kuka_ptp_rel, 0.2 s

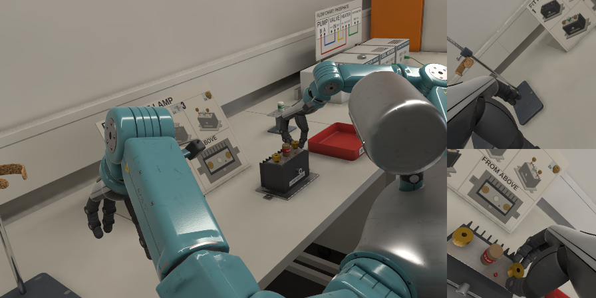R joints 150 57 -110 110 85 -79 58, 569 -285 110, 0 0 -100, 99 -13 0, 24, tips 15 28 124, 24 66 125, 7 67 125. L joints 38 120 18 106 117 -82 23, 429 398 232, 0 0 -100, -100 0 0, 96, tips 15 12 123, 21 -106 124, 4 -106 125. Torso joints 139. Base. Camera -86 704 603, 64 -67 -39, -75 -65 -10

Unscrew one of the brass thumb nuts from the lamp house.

R: PTP_REL {A1 1.32, A2 -8.18, A3 -3.23, A4 -2.44, A5 -0.79, A6 -10.92, A7 24.54}
R: GRIP(22.3)
L: PTP_REL {A1 -0.05, A2 0.06, A3 0.05, A4 -0.04, A5 0.04, A6 0.01, A7 0.00}
